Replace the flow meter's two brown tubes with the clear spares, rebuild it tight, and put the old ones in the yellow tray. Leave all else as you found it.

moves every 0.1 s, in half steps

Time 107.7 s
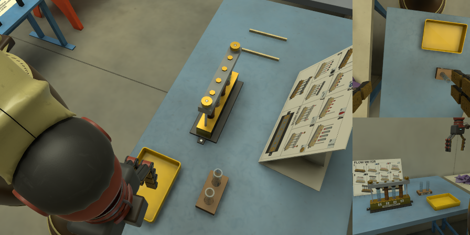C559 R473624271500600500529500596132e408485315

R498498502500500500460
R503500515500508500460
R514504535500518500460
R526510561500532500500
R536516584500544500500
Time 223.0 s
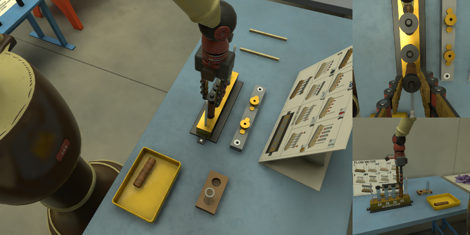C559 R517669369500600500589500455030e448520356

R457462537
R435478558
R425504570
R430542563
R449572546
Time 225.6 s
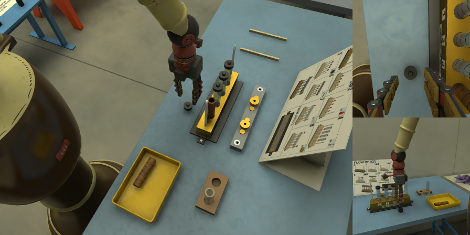C559 R499687386501600500589499455048e446531369

R503384496
R515392482
R535404465
R554436445
R571470431
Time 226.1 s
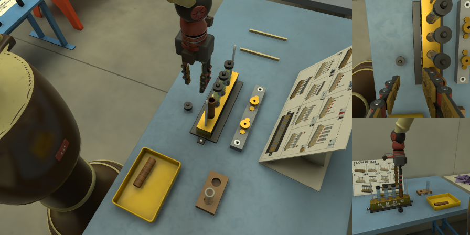C559 R507666378501600500589500455042e440515362

R567510431
R554536445
R528552468
R508554489498500498476
R496548499
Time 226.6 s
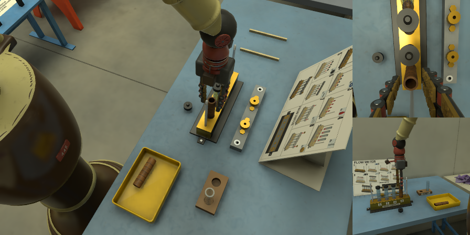C559 R517677369499600500589501455042e450525357

R496536499
R498518498
hold
hold
hold
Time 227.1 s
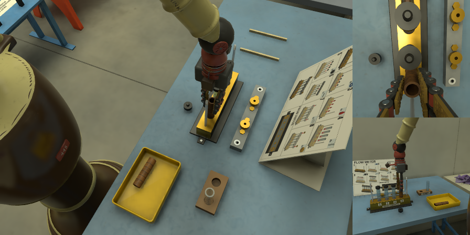C559 R517681369500600500589500455024e452529357

hold
hold
R496466499500500500493
R492440501500500500504
R472432511
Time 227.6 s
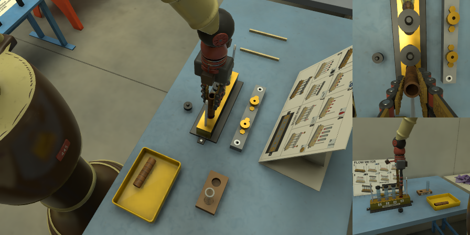C559 R516673369501600500589499455023e449524357

R443452522
R419474534
R406490536502500500500
R410502513509500497500
R426504483517500495500
